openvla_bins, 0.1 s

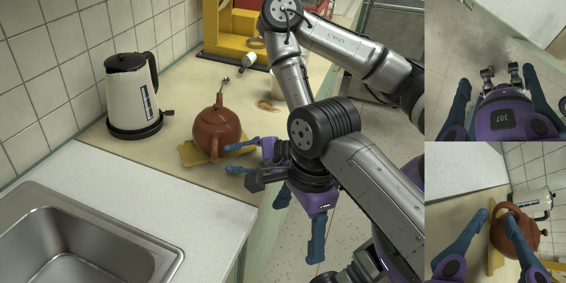R 48 43 840, -90 10 43, -9 -99 5, 34. L 143 145 558, 0 78 62, -31 -59 74, 100. Camera 623, 0 -78 -62

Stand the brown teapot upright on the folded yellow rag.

132 123 120 128 128 128 87 128 128 128 128 128 128 255
